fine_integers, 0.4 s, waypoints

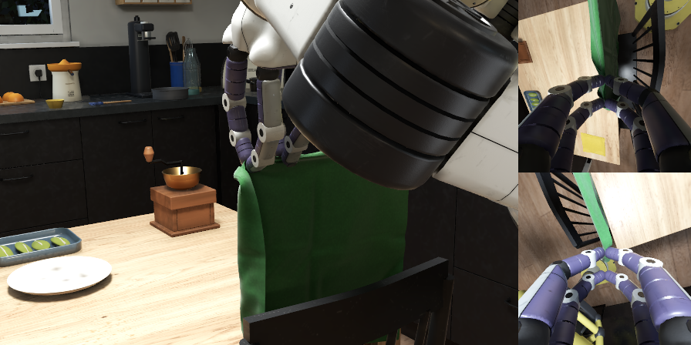R 482 81 1049, 1 20 -98, 68 -72 -14, 0, tips 30 -11 236, 29 13 235, -29 10 235, -29 -9 236. L 623 351 1055, 17 -20 -97, -82 51 -25, 0, tips 30 11 236, 29 -11 236, -29 -12 235, -29 12 235. Camera 131 1174 1232, 51 -83 -21, -85 -52 -2
48163,8067,104938,-27505,-10847,-1238,0,2962,-1080,23565,2948,1302,23523,-2948,1015,23548,-2948,-863,23569,62271,35115,105548,-14721,26882,-4005,0,3004,1120,23577,2948,-1107,23551,-2948,-1165,23452,-2948,1215,23455

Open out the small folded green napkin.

48143,7854,104536,-27408,-11216,-1118,0,2935,1517,22268,2948,-2178,21746,-2948,-2465,21662,-2948,2716,21590,62243,35576,105090,-13677,27508,-3922,0,2902,-1473,22280,2948,2477,21669,-2948,2104,21770,-2948,-1985,21763
